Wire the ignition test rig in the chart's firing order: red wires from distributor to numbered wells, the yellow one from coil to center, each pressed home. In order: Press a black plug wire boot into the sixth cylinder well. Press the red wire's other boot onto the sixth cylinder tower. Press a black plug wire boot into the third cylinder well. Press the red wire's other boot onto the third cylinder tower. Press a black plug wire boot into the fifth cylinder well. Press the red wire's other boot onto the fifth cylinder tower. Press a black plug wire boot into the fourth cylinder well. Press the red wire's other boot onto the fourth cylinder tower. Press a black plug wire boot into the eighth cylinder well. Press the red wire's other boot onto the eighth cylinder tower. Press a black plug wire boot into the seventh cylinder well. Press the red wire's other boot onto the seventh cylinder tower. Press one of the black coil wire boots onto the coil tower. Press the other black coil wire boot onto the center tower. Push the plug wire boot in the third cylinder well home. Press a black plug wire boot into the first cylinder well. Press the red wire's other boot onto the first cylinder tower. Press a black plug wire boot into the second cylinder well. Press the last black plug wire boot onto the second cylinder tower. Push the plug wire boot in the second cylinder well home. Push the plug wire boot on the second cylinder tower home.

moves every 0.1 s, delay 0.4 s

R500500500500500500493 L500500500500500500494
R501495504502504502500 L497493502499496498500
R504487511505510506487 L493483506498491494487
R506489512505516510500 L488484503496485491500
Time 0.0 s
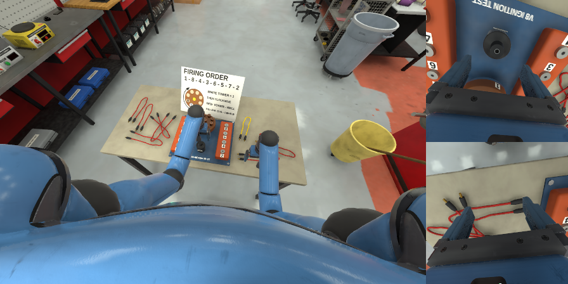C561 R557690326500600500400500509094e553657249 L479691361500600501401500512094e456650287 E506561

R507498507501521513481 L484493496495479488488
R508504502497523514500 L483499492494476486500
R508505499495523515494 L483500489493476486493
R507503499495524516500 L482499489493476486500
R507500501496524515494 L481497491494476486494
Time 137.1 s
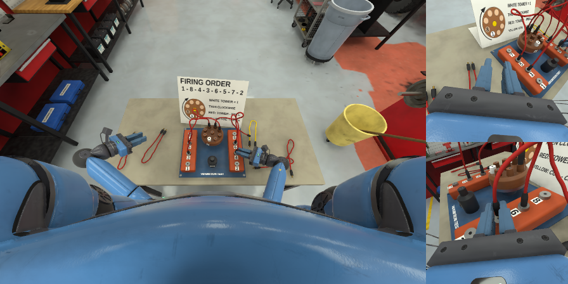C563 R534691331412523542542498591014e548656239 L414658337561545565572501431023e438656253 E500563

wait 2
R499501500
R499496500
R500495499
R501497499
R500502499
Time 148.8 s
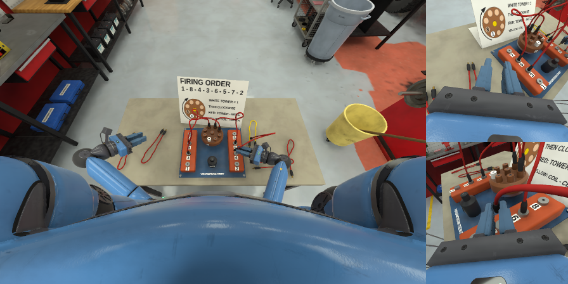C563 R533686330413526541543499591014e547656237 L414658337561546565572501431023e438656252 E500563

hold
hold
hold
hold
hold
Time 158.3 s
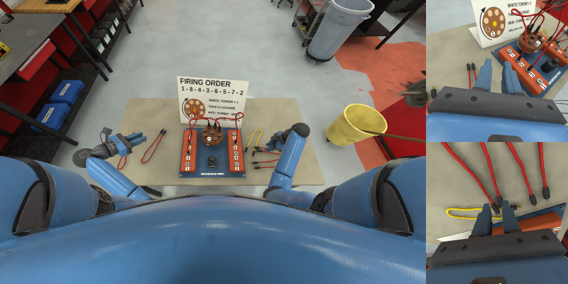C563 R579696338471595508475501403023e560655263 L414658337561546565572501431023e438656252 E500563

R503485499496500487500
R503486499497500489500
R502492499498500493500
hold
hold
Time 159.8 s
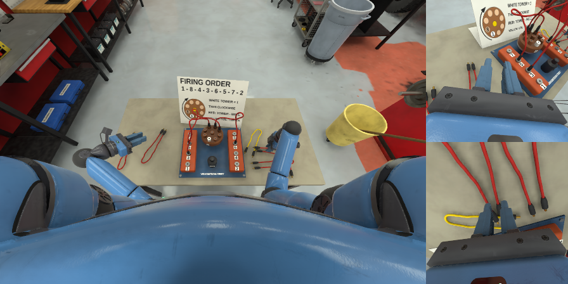C563 R581700337488599502480500402018e558655262 L414658337561546565572501431023e438656252 E500563

R497511501
R499506500
hold
R500500500
R500500500500500500482
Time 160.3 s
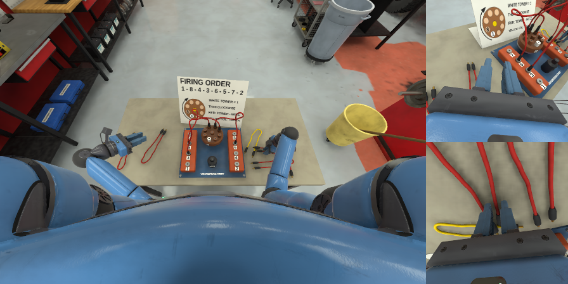C563 R580709337483598503482500402018e559655262 L414658337561546565572501431023e438656252 E500563

hold
hold
hold
hold
hold
hold
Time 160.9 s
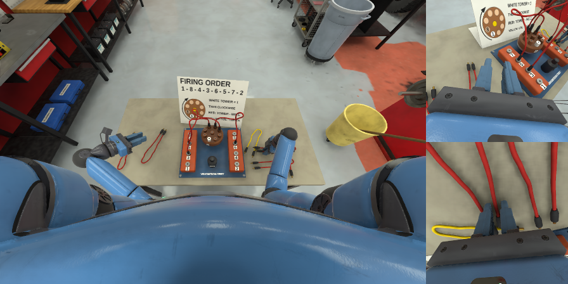C563 R579711337483598503482500402018e558655262 L414658337561546565572501431023e438656252 E500563

hold
hold
hold
hold
R502495495
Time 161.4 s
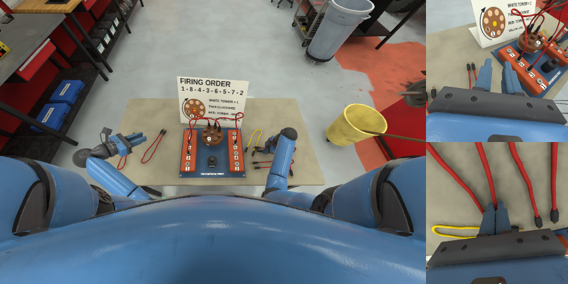C563 R579710337483599503482500402006e558655262 L414658337561546565572501431023e438656252 E500563

R505492490
R507496486
R508501485
R505504490
R501505497
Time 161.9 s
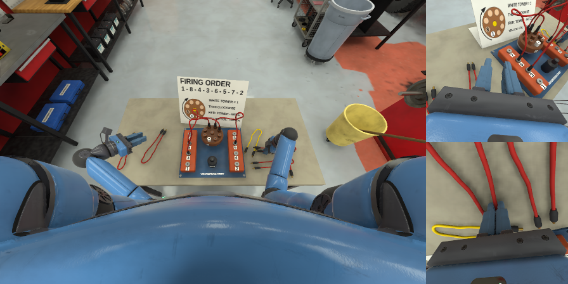C563 R580710336483599503482500402006e558655261 L414658337561546565572501431023e438656252 E500563

R500504500
hold
hold
hold
hold
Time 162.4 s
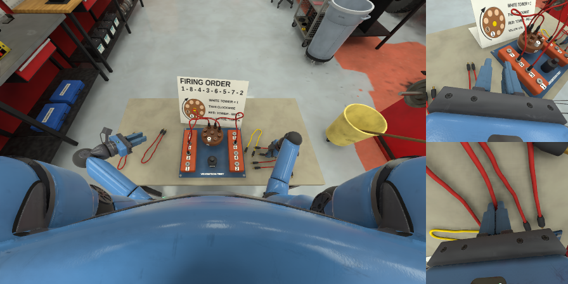C563 R583710331483598503482500402006e557656258 L414658337561546565572501431023e438656252 E500563

hold
R500500500500500500518
hold
hold
hold
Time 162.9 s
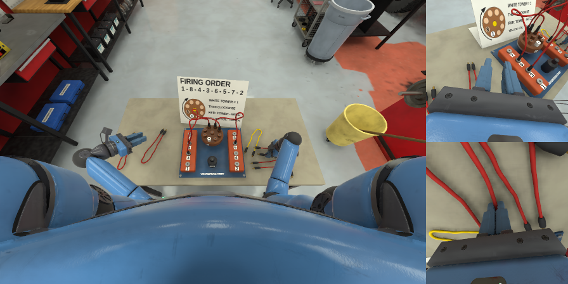C563 R583710331483599503482500402006e557656257 L414658337561546565572501431023e438656252 E500563

hold
hold
R500497500
R501487500
R499476500
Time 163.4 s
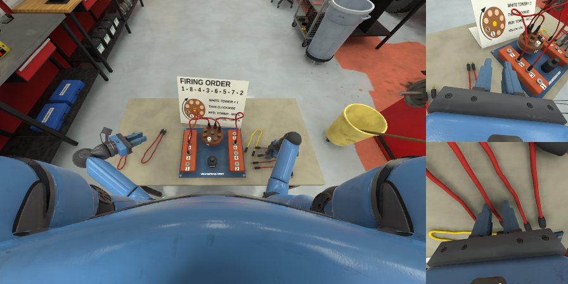C563 R583710331483599503482500402024e557656257 L414658337561546565572501431023e438656252 E500563

R486473502
R474476505
R480485504
R493495501
hold
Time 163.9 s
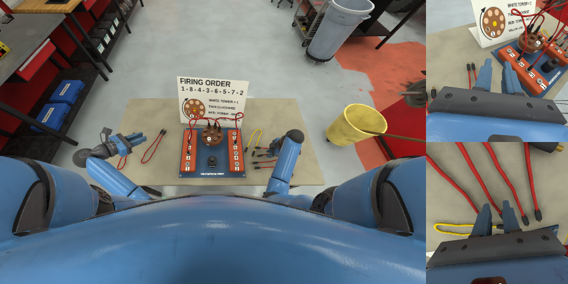C563 R582703331483599504482500402024e557656257 L414658337561546565572501431023e438656252 E500563

hold
hold
hold
R498506499500495501500
R495513498500489501500
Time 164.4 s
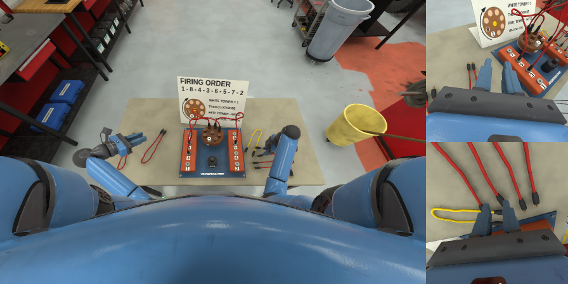C563 R575698333483599503482500402024e556656257 L414658337561546565572501431023e438656252 E500563

R495516497500487501500
R495515497500488501500
R496514499500492501500
R497513500
R498511500
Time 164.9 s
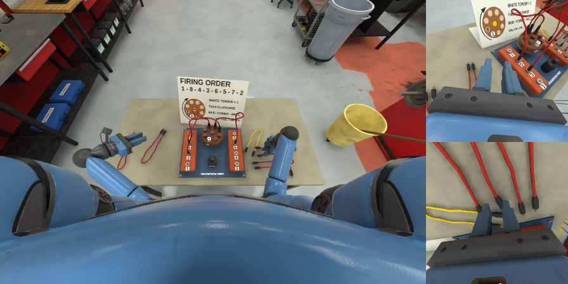C563 R574702332482598501493500400024e556656257 L414658337561546565572501431023e438656252 E500563

R498509499
R498506499
R499504500
hold
hold
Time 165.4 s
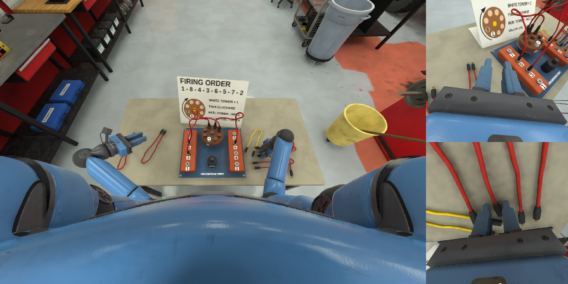C563 R572709331481598499502500400024e556656257 L414658337561546565572501431023e438656252 E500563

R500501500500500500476
hold
hold
hold
hold
hold
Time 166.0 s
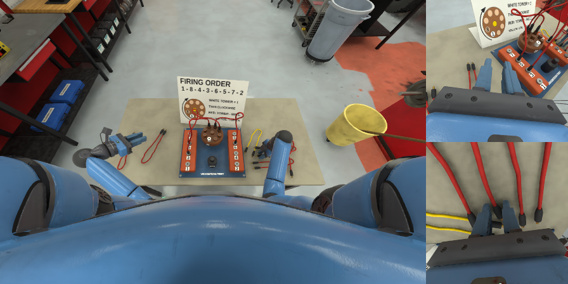C563 R572711331481598499502500400024e556656257 L414658337561546565572501431023e438656252 E500563

R500496499
R500487499
R501477500
R500469500
R500473500
R500487499500500500500
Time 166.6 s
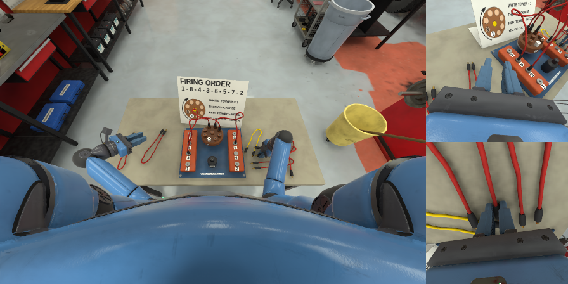C563 R572710331481598499502500400014e556656257 L414658337561546565572501431023e438656252 E500563

hold
hold
hold
hold
R502489500505497492500
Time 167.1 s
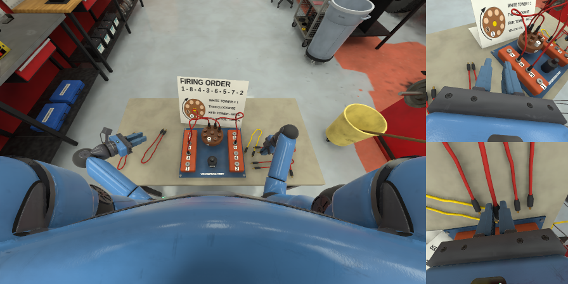C563 R572698331481598500502500400014e556656257 L414658337561546565572501431023e438656252 E500563

R505479499510495485500
R508477498512494480500
R510479498514493478500
R513477499514492477500
R516474500514493476500
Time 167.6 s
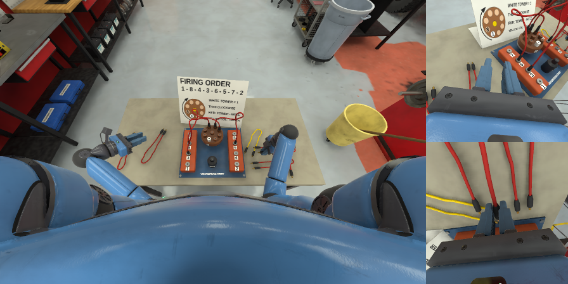C563 R572697331485599502504503400014e555656256 L414658337561546565572501431023e438656252 E500563

R518472502514493476500
R519470503513494475500
R519468504512494475500
R519467506512494476500
R518468509513495476500
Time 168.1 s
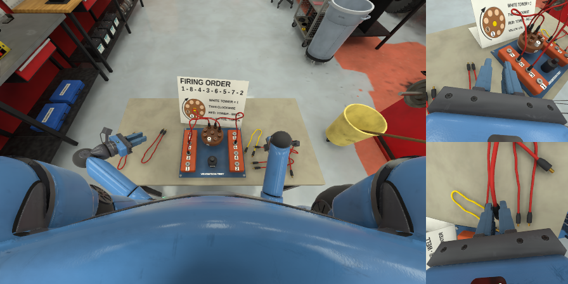C563 R578684330525593528523522405014e551656240 L414658337561545565572501431023e438656252 E500563

R515470512513494475500
R511474517512493476500
R507478522512491477500
R501484527511488478500
R494492531511486481500
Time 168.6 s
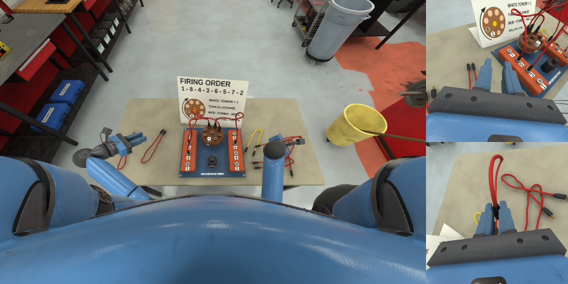C563 R588667333557564551545528415014e551654228 L414658337561546565572501431023e438656252 E500563

R488500533510483485500
R482507533508481488500
R478512531507479492500
R476515528507478495500
R475515523507477497500
